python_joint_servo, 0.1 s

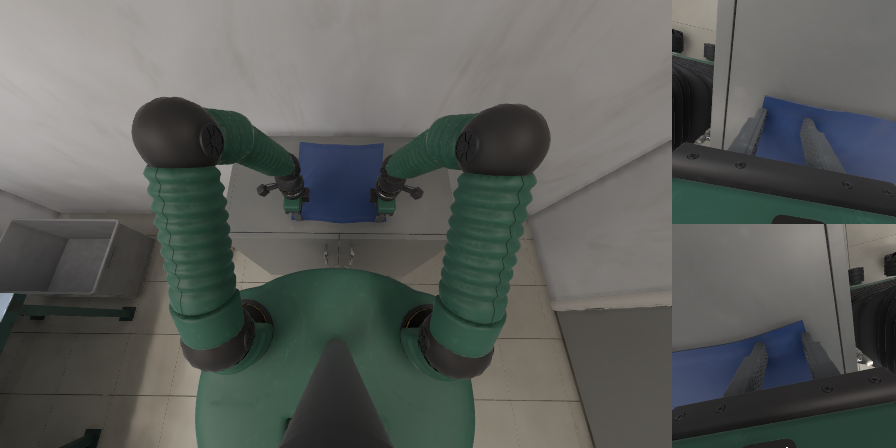R joints 0 40 11 117 -17 24 -65, 435 -134 815, 0 0 -100, -100 0 0, 46. L joints 2 40 13 118 -21 24 -62, 434 134 815, 1 0 -100, 100 0 1, 46. Torso joints 631. Base. Head 1 69. Camera 87 1 1592, 36 1 -93, 3 -100 0
right.servo_j([-0.004, 0.701, 0.188, 2.048, -0.305, 0.414, -1.141])
right.gripper.move(0.046)
left.servo_j([0.026, 0.702, 0.226, 2.057, -0.370, 0.414, -1.086])
left.gripper.move(0.046)
torso.move(0.631)
base.move(0.000, 0.000, 0.000)
head.move(0.026, 1.200)

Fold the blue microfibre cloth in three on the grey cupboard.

right.servo_j([-0.002, 0.699, 0.191, 2.053, -0.302, 0.420, -1.143])
right.gripper.move(0.036)
left.servo_j([0.029, 0.700, 0.230, 2.062, -0.367, 0.419, -1.088])
left.gripper.move(0.036)
torso.move(0.630)
